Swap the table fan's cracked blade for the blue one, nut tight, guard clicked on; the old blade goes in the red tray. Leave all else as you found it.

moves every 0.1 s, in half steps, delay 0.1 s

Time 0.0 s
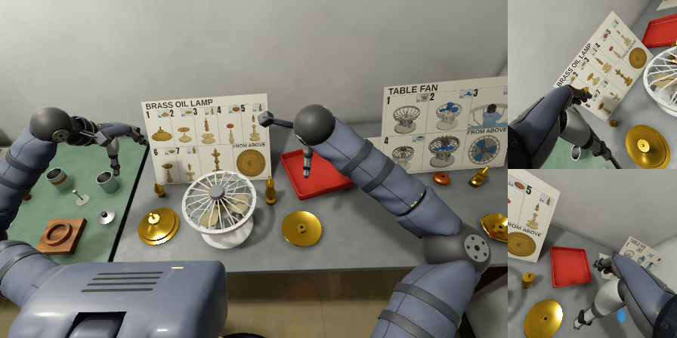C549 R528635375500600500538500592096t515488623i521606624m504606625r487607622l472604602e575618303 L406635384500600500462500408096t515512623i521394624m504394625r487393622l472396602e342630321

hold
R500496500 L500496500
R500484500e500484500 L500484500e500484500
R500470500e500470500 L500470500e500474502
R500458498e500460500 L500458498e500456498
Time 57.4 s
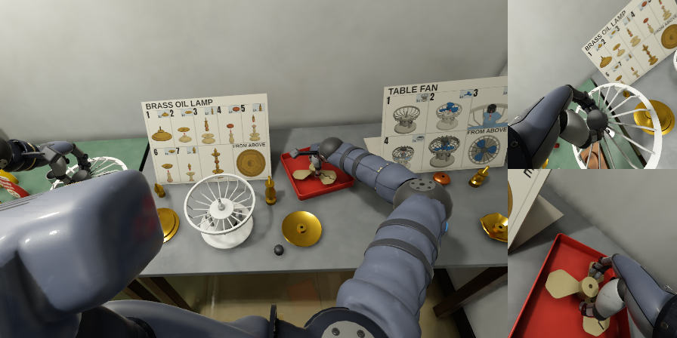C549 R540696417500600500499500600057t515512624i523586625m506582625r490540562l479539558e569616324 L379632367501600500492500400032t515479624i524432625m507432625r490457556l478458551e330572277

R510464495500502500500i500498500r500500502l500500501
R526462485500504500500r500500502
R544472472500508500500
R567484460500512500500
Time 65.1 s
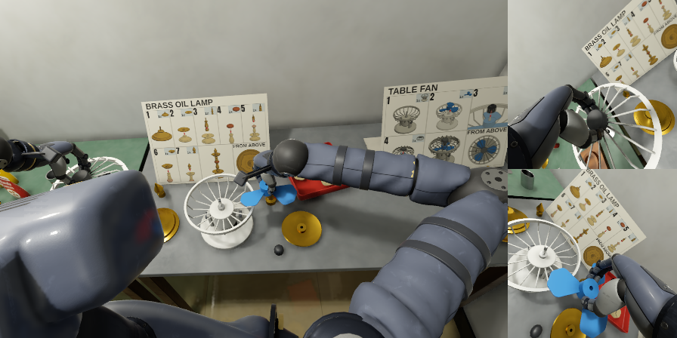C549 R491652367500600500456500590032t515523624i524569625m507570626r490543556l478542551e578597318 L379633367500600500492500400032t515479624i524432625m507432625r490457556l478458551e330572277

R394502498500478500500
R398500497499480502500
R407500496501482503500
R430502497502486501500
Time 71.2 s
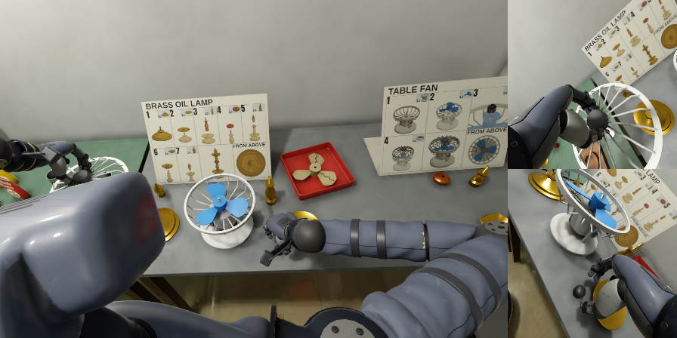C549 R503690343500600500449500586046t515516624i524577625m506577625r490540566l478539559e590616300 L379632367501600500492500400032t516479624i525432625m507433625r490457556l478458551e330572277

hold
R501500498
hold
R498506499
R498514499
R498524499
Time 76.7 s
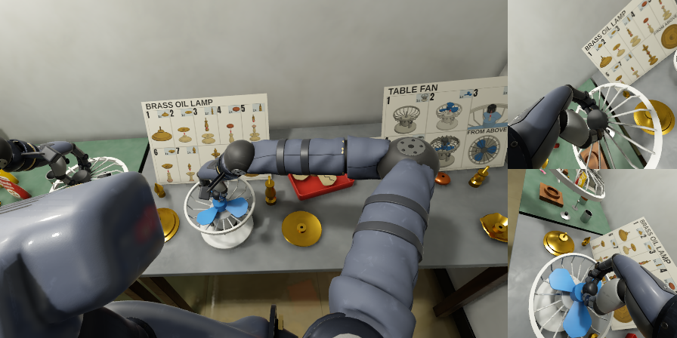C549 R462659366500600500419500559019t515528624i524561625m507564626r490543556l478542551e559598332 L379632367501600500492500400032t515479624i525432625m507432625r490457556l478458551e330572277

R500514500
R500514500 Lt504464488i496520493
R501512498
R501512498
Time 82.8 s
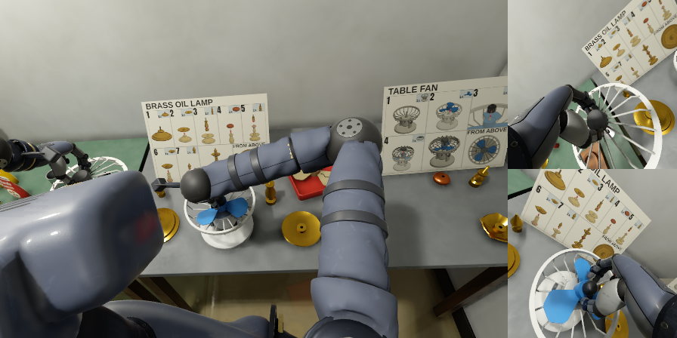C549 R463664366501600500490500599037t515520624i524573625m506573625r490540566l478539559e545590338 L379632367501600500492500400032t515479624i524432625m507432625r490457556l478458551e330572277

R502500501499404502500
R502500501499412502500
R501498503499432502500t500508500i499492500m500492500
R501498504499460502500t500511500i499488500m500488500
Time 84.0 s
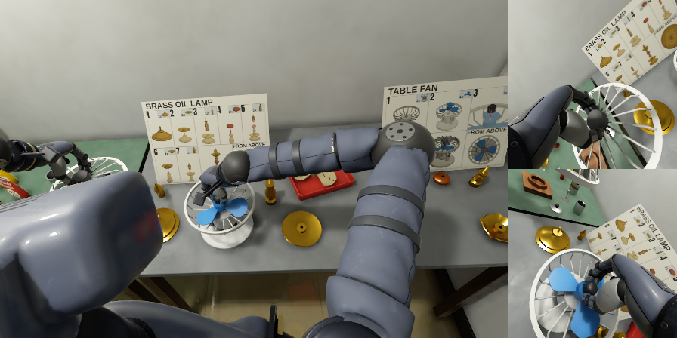C549 R463664366500600499440501580019t515529624i524563625m506564626r490540563l479539557e554593335 L378632367501600500492500400032t516479624i524432625m507433625r490457556l478458551e330572277

R500500500501608498500i499493498m500491497r500500497l501501498
R500500500501608498500r500500497l500500498
R500500500501608498500
R500500500500610500500r500501497l500501498
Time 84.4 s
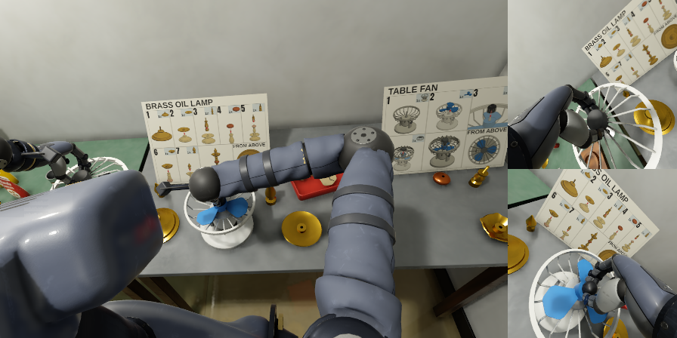C549 R463664366500600500516500599019t516529624i524562625m507564626r490540559l479539554e536598341 L378633367501600500492500400032t516479624i524432625m507433625r490457556l478458551e330572277

R501500498498610499500e404492512
R501500498498608499500e406482506
R498500499499608497500r500501499l500501499
R499500497498608499500
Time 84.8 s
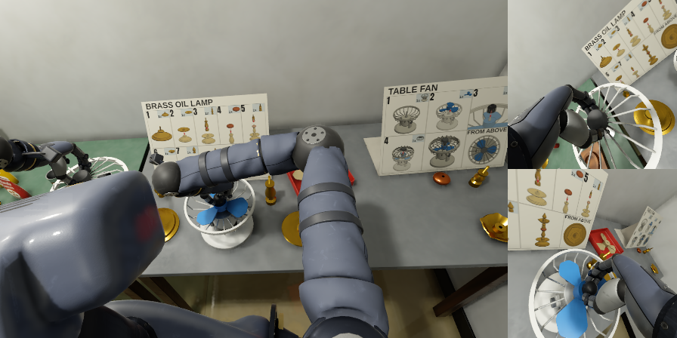C549 R463664366499600500578500563019t516528624i524562625m507563626r490541557l479540552e521597343 L379633367500600500492500400032t516479624i524432625m507433625r490457556l478458551e330572277

R501500498500608500500e448516498
R501500498500608500500r499501499e453492496 Lt503464488i496520494e499500502
R499500497500608500500e466492496 Le500500500
R499498497500608500500
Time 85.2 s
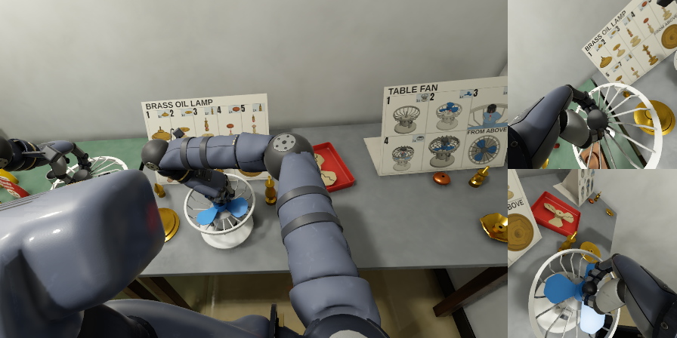C549 R463664366500600500597500475019t516529624i524562625m507563626r490542556l478541551e507600342 L379633367500600500492500400032t516479624i523432626m507433625r490457556l478458551e330572277

R498498499499608502500e500518500
R498500499499608502500
R499500497502608501500
R498500499502606501500
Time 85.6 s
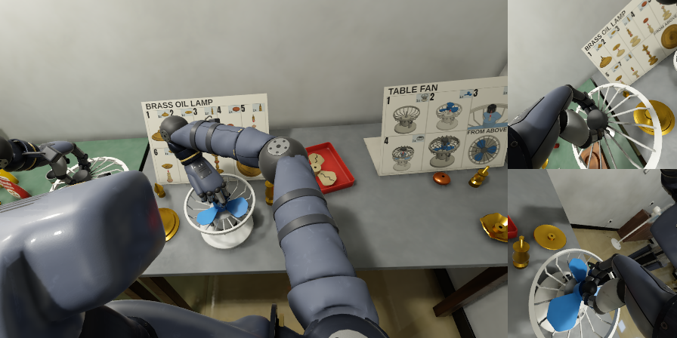C549 R463664366500600500556500417019t516529624i524562625m507564626r490542556l478541551e508603342 L379633367500600500492500400032t516479624i522431626m506433625r490457556l478458551e330572277

R498498499499596502500
R498498499499558502500
hold
R498498499500502500500 Lt502464487i498520493
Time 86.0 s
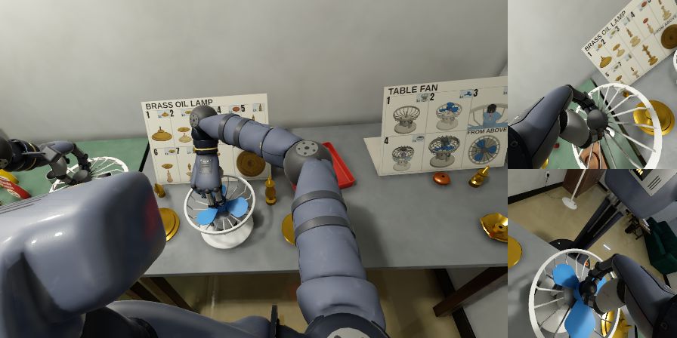C549 R463664366500600500494500400019t516529624i524562625m507563626r490542556l478541551e519606343 L379632367500600500492500400032t516479624i522431626m506433625r490457556l478458551e330572277

hold
Rt500509498i499495499m499494498
R500498500502500501500t500503499i500499499m500498499
R498498499502502501500t500499500i500501500m500501500
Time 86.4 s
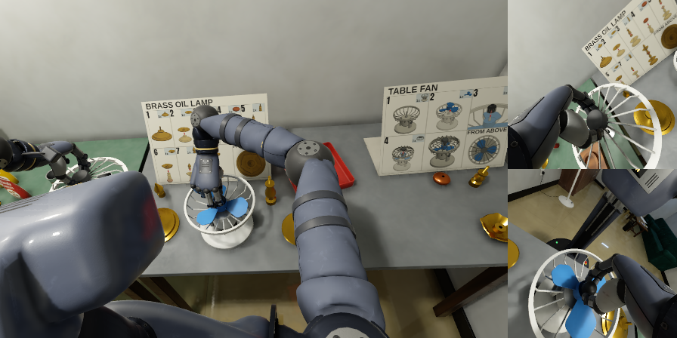C549 R463664366500600499492499400020t516528624i524562625m506563626r490542556l478541551e520606343 L379632367500600500492500400032t515479624i522432626m506432625r490457556l478458551e330572277

R498500499500498500500t500498500i500502500m500502500
R500500500500494500500t500497500i500503500m500503500
R500502500500488500500t499496500i500505500m500505500r500500501
R500502500500476500500t499493500i500508500m500508500r500498503l500499504
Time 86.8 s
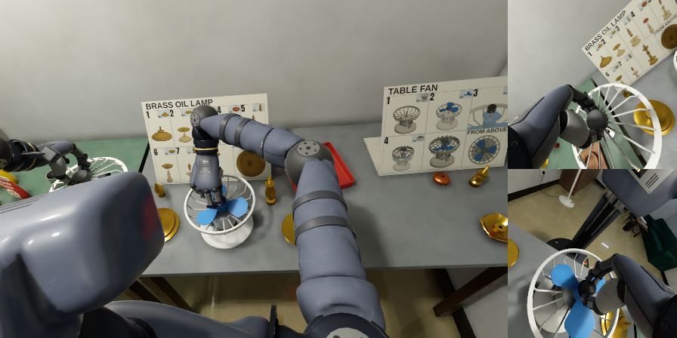C549 R463664366500600500494500400026t517525624i525566625m507567626r490542556l478541551e519606343 L378633367501600500492500400032t515479624i522432626m506432625r490457556l478458551e330572277

R502500501500442500500t499496500i499506500m500506499r500498506l500499503
R500500500502410501500r500499504l501498506
R498500499503398499500t499500500r500500503l501499504
R500498500501394498500r500500502l501499504
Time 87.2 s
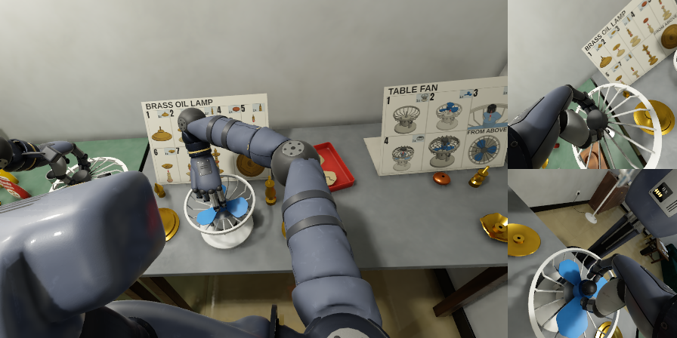C549 R463664366499600500543500410037t516520624i524572625m507573625r490540562l479539556e509604342 L378633367501600500492500400032t515479624i522432626m506432625r490457556l478458551e330572277

R503498499501394498500r500500502l500500502
R503498499501394498500r500500502
R503500499500394500500r500500502e514482502
R500500500500396500500e530496503
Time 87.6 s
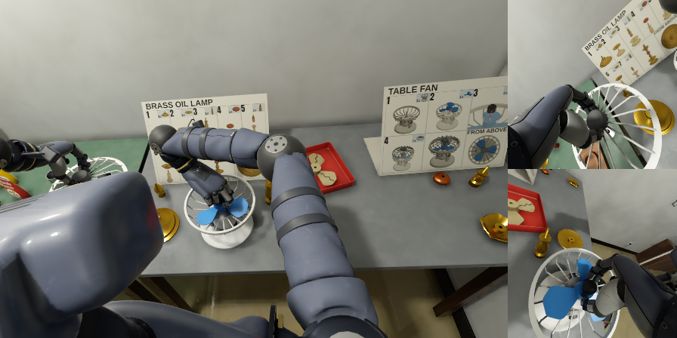C549 R463664366500600500595500469038t515520624i524572625m507573625r490540565l478539559e508599342 L379633367501600500492500400032t515479624i522432626m506432625r490457556l478458551e330572277

R500500500500396500500r500500501e542508505
R500498500500396500500e553510504
R500500500500396500500e560500502
R500500500500396500500
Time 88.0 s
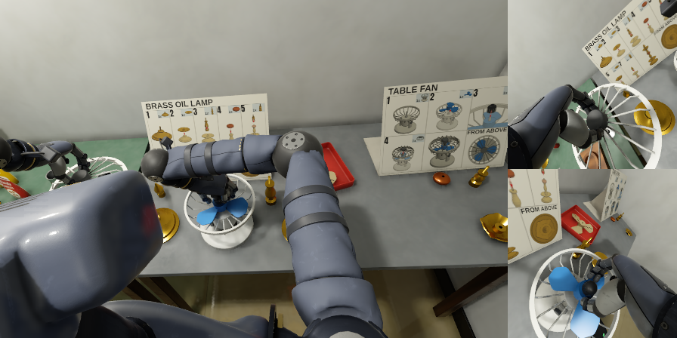C549 R463664366499600500588501547038t515520624i524572625m507573625r490540566l478539559e519600343 L379633367501600500492500400032t515479624i522432626m506432625r490457556l478458551e330572277

R500498500500396500500
R501500498500396500500 Lt502464488i499519494
R503500499500396500500
R503500499500396500500
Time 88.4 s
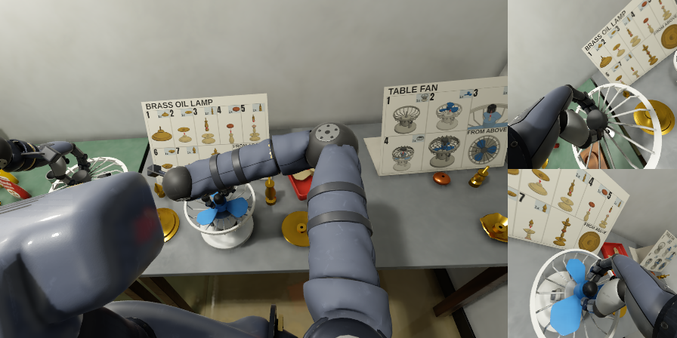C549 R462664366500600500528500596038t515520624i524572625m507573625r490540566l478539559e536593341 L378633367501600500492500400032t514479624i524432626m507432625r490457556l478458551e330572277

R503500499499396502500
R502500501499398502500
R502500501499406502500 Lt506464488
R501500503499412502500t500501500i500499500m500499500
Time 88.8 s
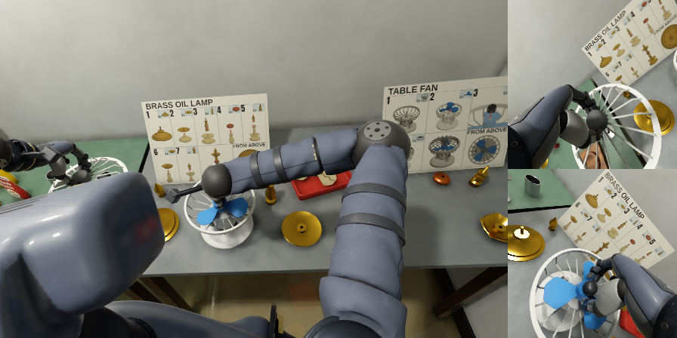C549 R463664366501600500452501588038t515520624i524572625m507573625r490540566l478539559e552590335 L379632367501600500492500400032t513479624i524432626m507432625r490457556l478458551e330572277

R501500503499434502500t500509500i500491500m500491500
R501498504499462502500t500512500i500488500m500488500
R501498503499482502500t500511500i500490500m500489500
R499498502499492502500t500502499i500500499m500500499
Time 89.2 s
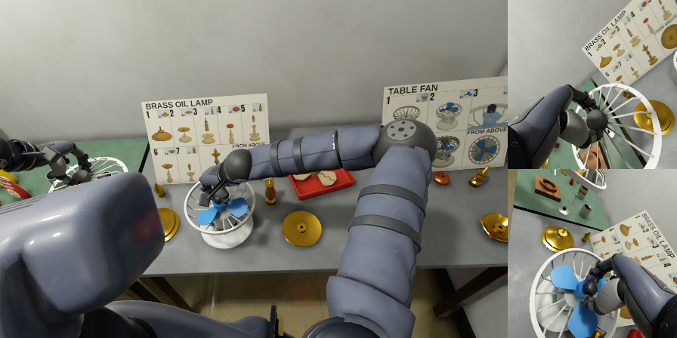C549 R463664366501600501420500560022t515527625i524564626m507565626r490540566l478539559e556588333 L379632367501600500492500400032t514479624i524432626m507432625r490457556l478458551e330572277

Rt500508497i499498498m499500498r500501498l501500498
R500500500500506500500t501513495i499495497m499497497r500500497
R500500500498530499500r500500497l501500497 Lt506464488
R500500500498560499500t501513497i499494499m500495499r500500497e489520509
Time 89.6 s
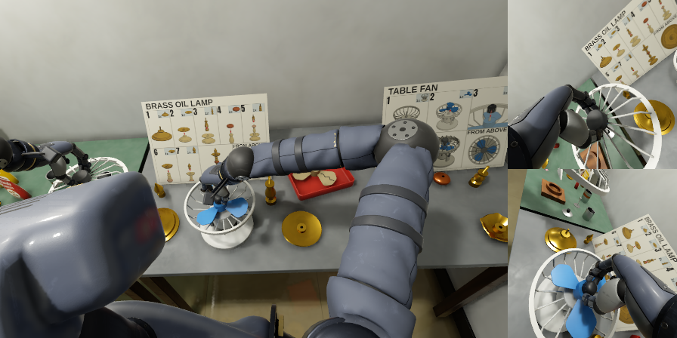C549 R463664366500600500419500559021t515528624i524564625m506565624r490540564l479539558e556588333 L379632367501600500492500400032t514479624i524432626m507432625r490457556l478458551e330572277

R497498501500580500500i499493499r500500497l501500498
R499498502502594501500r500500497l500501498
R499500502502604501500l500500498
R499500502501608498500r500501497l500500498
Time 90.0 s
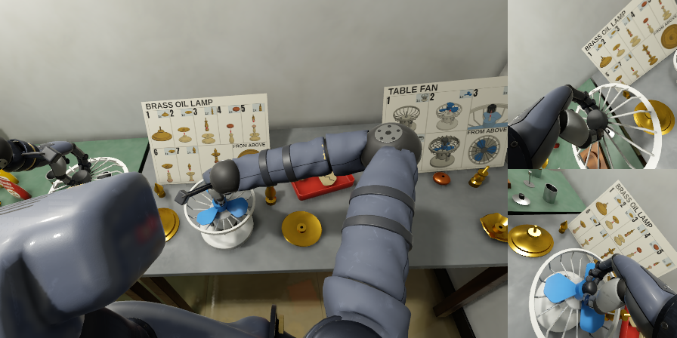C549 R463664366499600500473500596020t515529624i524564625m506564625r490540560l479540554e546593338 L379632367500600500492500400032t514479624i524432626m507432625r490457556l478458551e330572277

R499500502499610497500
R499500502501610498500r500501498l500501498 Lt506464487i496519493
R500500500501610498500e402508513
R500500500499610497500e408496507
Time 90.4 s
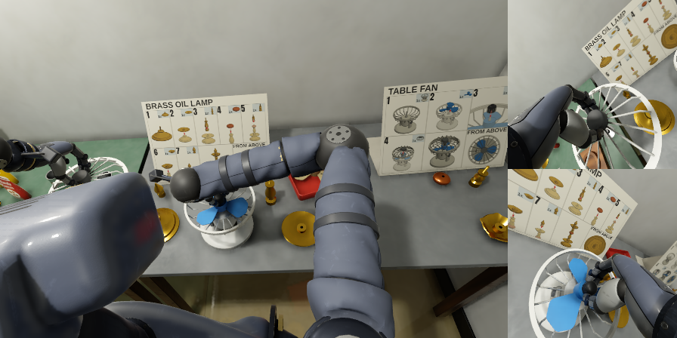C549 R463664366499600500552500585020t514528624i524563625m506564625r490541557l478540552e526597342 L378632367500600500492500400032t515479624i523432626m507432625r490457556l478458551e330572277

R500498500499610497500t503514496i499495498r500501499l500501499e425532504
R500500500498610499500e439542500
R500500500498608499500e444510497
R500500500500608500500r499501499e451488497
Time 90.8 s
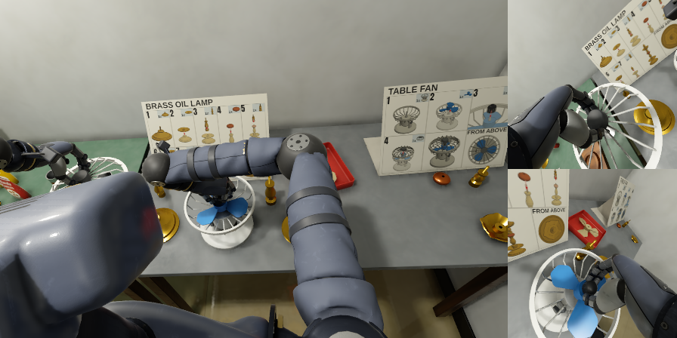C549 R463664366499600500598501519020t514529624i524564625m506564625r490542556l478541551e511601342 L378632367500600500492500400032t517479624i522431625m507432625r490457556l478458551e330571277

R501500498500610500500e464490495 Le498506499
R501500498498610499500e480502498
R500498500497608501500
R500500500499608502500 Lt502464488i499520494
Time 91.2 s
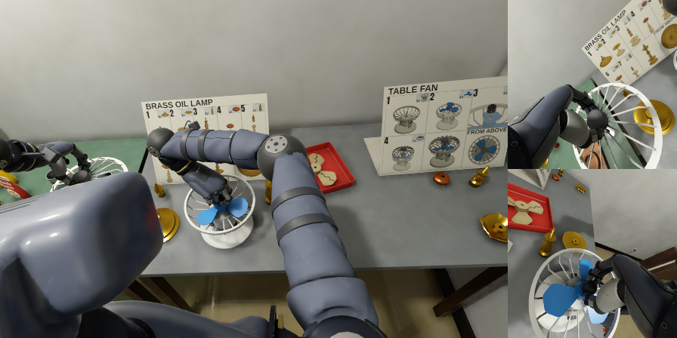C549 R463664366500600500580500440020t516529624i524565625m506564625r489543556l478541551e507602342 L378633367501600500492500400032t517479624i522431625m507432625r490457556l478458551e330572277

R501500498500608500500t501512497i498492498
R501500498500608500500
R501500498500600500500
R501498498500562500500
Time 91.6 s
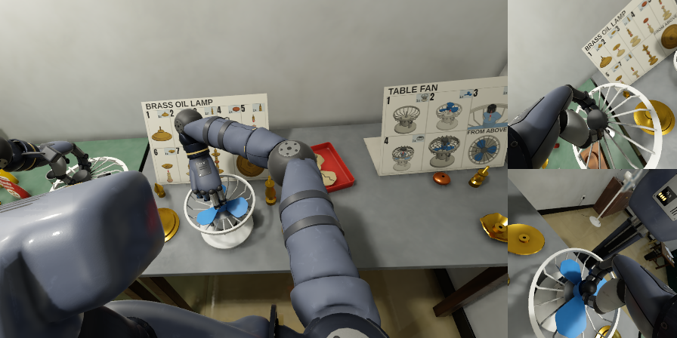C549 R463664366500600500511500401020t516529624i524564625m506564625r489543556l478541551e517606343 L379633367501600500492500400032t515479624i525432626m507432625r490457556l478458551e330572277

R500498500499522502500
hold
hold
R501498498500500500500t501510498i499495499m500497499
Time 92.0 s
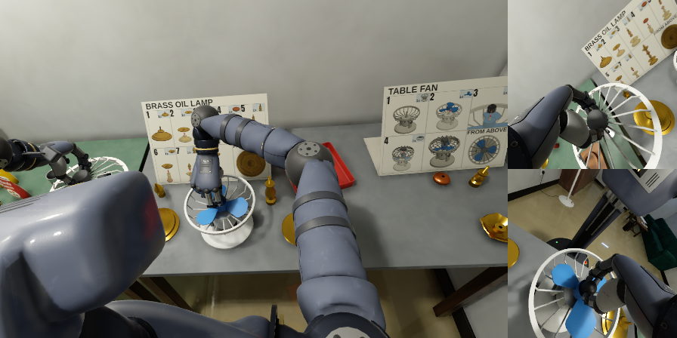C549 R463664366500600500492500400020t516529624i523564625m506564625r489543556l478541551e520607343 L379633367501600500492500400032t515479624i525432626m507432625r490457556l478458551e330572277

R501498498500502500500t500503500i500498500m500499500
R498500499502500501500t500499500i500501500m500501500
R500500500502494501500t500498500i500502500m500502500
R500500500500490500500t500497500i500503500m500504500
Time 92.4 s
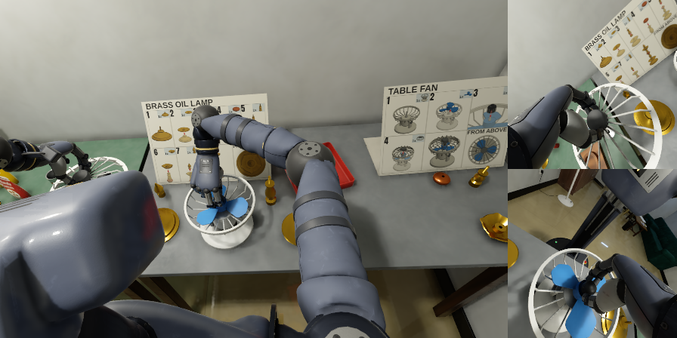C549 R463664366500600500492500400023t515527625i524565625m506565625r489543556l478541551e520607343 L379632367501600500492500400032t515479624i525432626m507432625r490457556l478458551e330572277

R500502500500480500500t500496500i500504500m500505500
R500502500501446498500t500495500i500506500m500506500r500500503l500500503
R500500500501412498500r500499504l500499503
R499498497500398500500m500503500r500498507l501498506 Lt505464488
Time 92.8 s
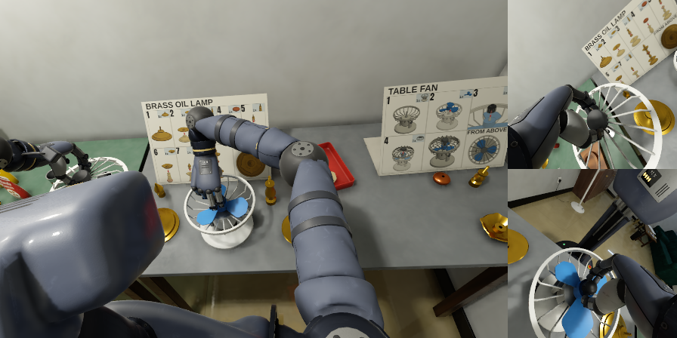C549 R463664366500600500523500403033t515522625i524571625m506571625r490542558l478541553e512605342 L379632367500600500492500400032t515479624i525432626m507432625r490457556l478458551e330572277

R501498498500394500500r500499504l501499503
R502500501501394498500r500501503l500500503
R503500499501394498500r500500502l500500502
R501500498500394500500e512478502
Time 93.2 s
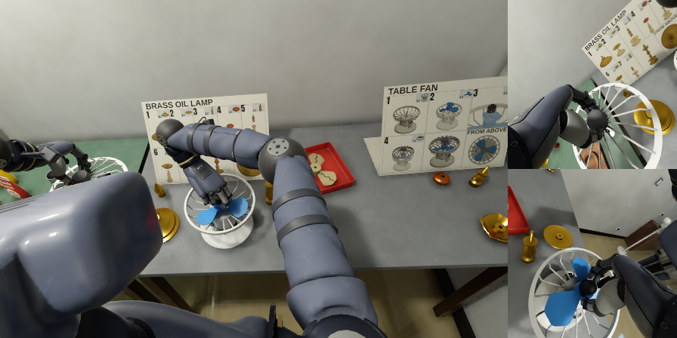C549 R463664366500600500586500449036t515521625i524572625m506573625r490542563l478540557e507600342 L378633367501600500492500400032t516479624i525432626m507432625r490457556l478458551e330572277

R500500500500396500500r500500502l501500501e526496504
R498500499500396500500r500500502l501500501e536508505
R501500498500396500500e549510505
R500498500500396500500r500499501e560498502
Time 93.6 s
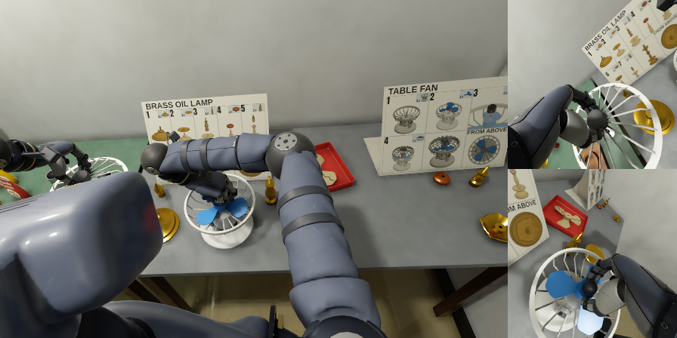C549 R462664366500600500596500526036t515521625i524572625m506573625r490541566l479540559e515600343 L378633367501600500492500400032t516479624i525432626m507432625r490457556l478458551e330572277

R500498500502396501500
R502498501502396501500
R503500499500396500500
R501500498500396500500
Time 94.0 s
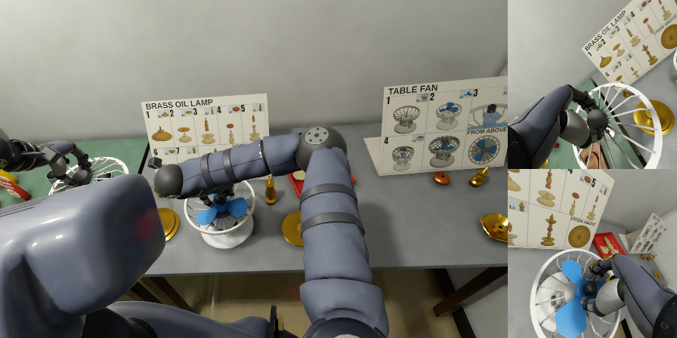C549 R462664366500600500548500588036t515521625i524572625m506573625r490540566l479540559e531594342 L378632367501600500492500400032t516479624i525432626m507432625r490457556l478458551e330573277

R500500500500396500500
R502500501500396500500
R503500499497398501500
R502500501497404501500
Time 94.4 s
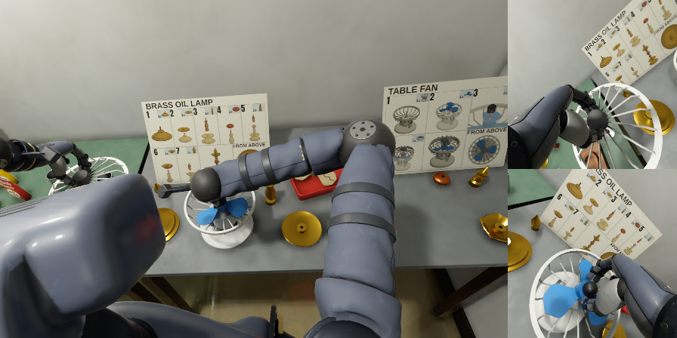C549 R462664366501600500480500598036t515521625i524572625m506573625r490540566l479540559e545591338 L379633367501600500492500400032t516479624i525432626m507432625r490457556l478458551e330573277

R501500503499412502500
R501500503499432502500t500509500i500491500m500492500
R501498504499460502500t500513500i500488500m500489500
R501500503499480502500i500489500m500489500
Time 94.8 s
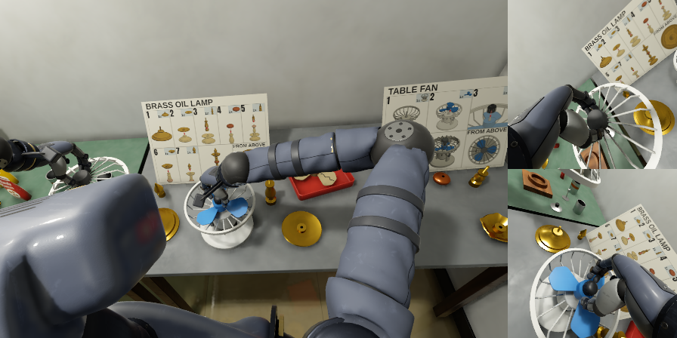C549 R463664366501600500425501566032t515523625i524570626m506571625r490540566l479540559e555588333 L379632367501600500492500400032t516479624i525432626m507432625r490457556l478458551e330573277

R499500502499490502500t500503499i500499500m500500499r500500499
R500500500499498502500t500509496i499499498m500500498r500500497l500500498
R500500500500506500500t501514495i499496498m500497498e497494501
R500500500500526500500i499495498r500500497l501500497e494510505
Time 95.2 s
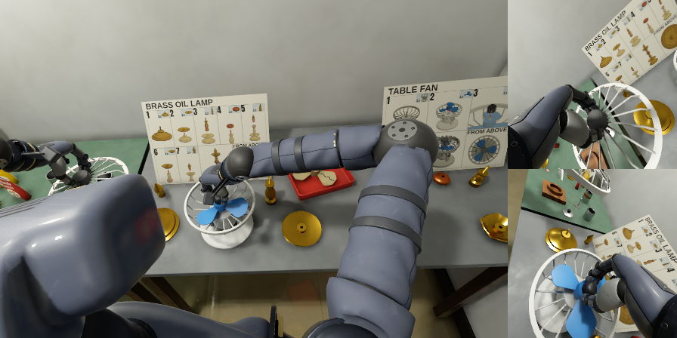C549 R463664366500600500419500558021t516529624i524564625m506566624r490540564l479540558e556588333 L379632367500600500492500400032t516479624i525432626m507432625r490457556l478458551e330572277

R499500502498556499500t500513496i499494498m500494498r500500497
R499500502500578500500i499494498l501501498
R499500502502594501500r500500497l500500498
R499498502500604500500l500500498
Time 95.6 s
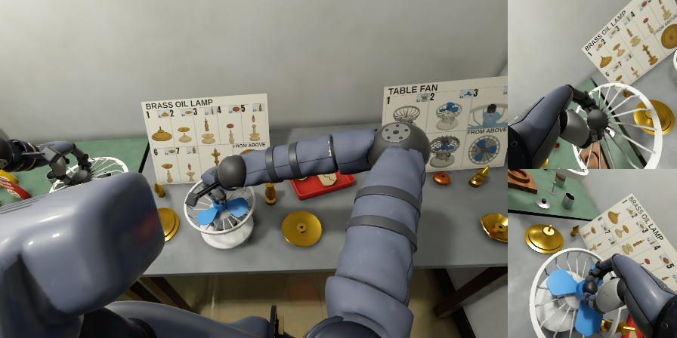C549 R463664366500600500453500588020t515530624i524564625m506565624r490540561l479540555e550592336 L379632367500600500492500400032t516479624i525432626m507432625r490457556l478458551e330572277

R499498502500608500500r500501497l500500498
R499498502501610498500
R499498502501610498500r500501498l500501498
R502500501499608497500e403514514
